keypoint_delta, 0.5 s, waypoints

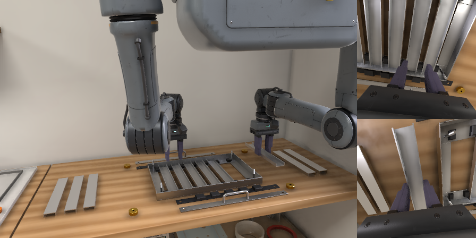R 317 387 939, -1 100 0, -97 -1 -24, 33. L -29 394 926, 0 100 0, -97 0 -24, 40. Base. Camera 458, -1 26 97, 100 3 0

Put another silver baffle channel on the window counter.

R580534517492500500508500504 L480510424500500500500500500 B500500500
